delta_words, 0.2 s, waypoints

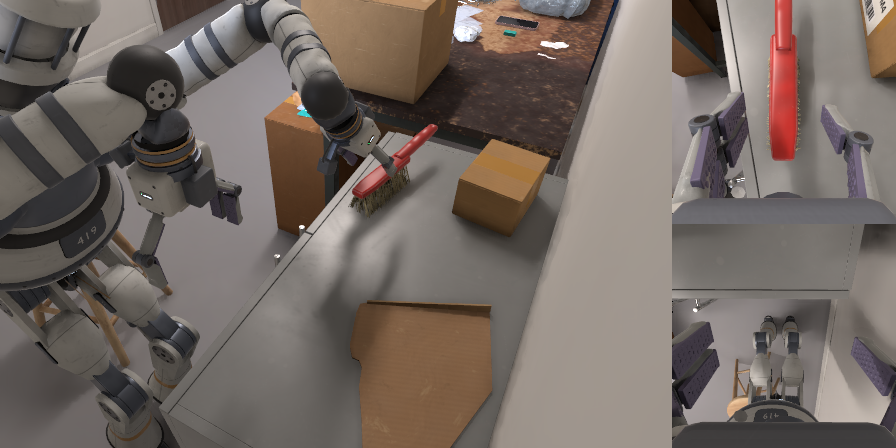R -183 450 430, 0 100 0, -47 0 -88, 120. L 65 538 743, 36 82 44, 77 0 -63, 72. Camera 646, 0 69 73, 100 1 0

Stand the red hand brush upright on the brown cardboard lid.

R right 0 L right 5 down 11 away 6 tipaway 0 close 5
